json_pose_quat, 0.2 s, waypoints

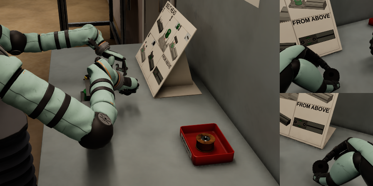R 546 -57 61, 25 55 -80, 91 -42 0, 14, tips 13 21 104, 13 57 105, 5 38 53. L 591 71 61, -25 -56 -79, -91 42 0, 14, tips 13 -20 105, 13 -56 105, 5 -37 53. Base. Camera -78 -1032 664, 50 73 -47, 82 -57 0
{"right": {"position": [0.546, -0.057, 0.061], "rotation": [0.171, -0.797, -0.512, -0.269], "gripper": 0.014, "thumb": [0.013, 0.021, 0.104], "index": [0.013, 0.057, 0.105], "middle": [0.005, 0.038, 0.053]}, "left": {"position": [0.591, 0.071, 0.061], "rotation": [0.272, 0.511, -0.796, 0.175], "gripper": 0.014, "thumb": [0.013, -0.020, 0.105], "index": [0.013, -0.056, 0.105], "middle": [0.005, -0.037, 0.053]}, "base": [0.000, 0.000, 0.000]}

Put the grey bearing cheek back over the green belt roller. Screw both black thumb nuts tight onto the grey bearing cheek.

{"right": {"position": [0.528, -0.048, 0.103], "rotation": [0.171, -0.797, -0.513, -0.268], "gripper": 0.000, "thumb": [0.014, 0.037, 0.100], "index": [0.015, 0.043, 0.101]}, "left": {"position": [0.573, 0.073, 0.102], "rotation": [0.274, 0.510, -0.796, 0.175], "gripper": 0.000, "thumb": [0.014, -0.037, 0.100], "index": [0.015, -0.041, 0.101], "middle": [0.005, -0.038, 0.053]}}
